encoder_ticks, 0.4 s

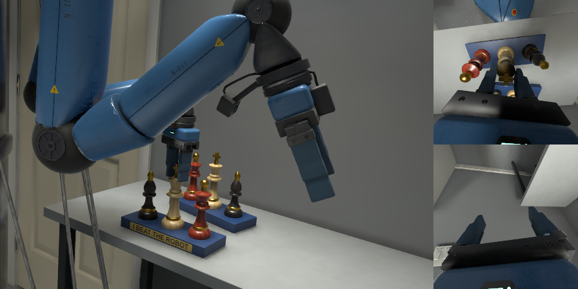R joints 26 -10 144 0 -107 4, 375 -358 328, 41 -20 -89, 49 87 3, 94. L joints -3 -21 127 0 -105 28, 298 204 169, 0 0 -100, -43 90 0, 39. Torso joints 831. Base. Camera 86 -852 467, 27 94 -19, 96 -26 10
2341,1932,3691,2047,832,2094,94,2013,1805,3490,2046,848,2370,39,831,0,0,2048

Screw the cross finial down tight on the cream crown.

2341,1932,3692,2047,832,2094,94,2014,1804,3490,2046,849,2402,0,831,0,0,2048
